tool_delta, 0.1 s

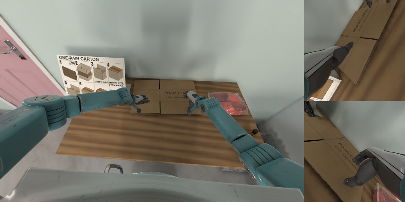R 227 654 463, -4 98 21, -18 -21 96, 62, tips 15 9 125, 21 86 125, 4 86 125. L -84 663 417, -6 99 -12, -44 -14 -89, 28, tips 56 -104 75, 26 -140 101, 4 -153 102. Base. Head 4 54. Camera 1516, 0 81 59, 100 0 0

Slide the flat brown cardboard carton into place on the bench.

R500496519500500500501t500500500i500501500m500499500 L501497518500500500499t500500500i500497496m500500500 B500500500 E499500
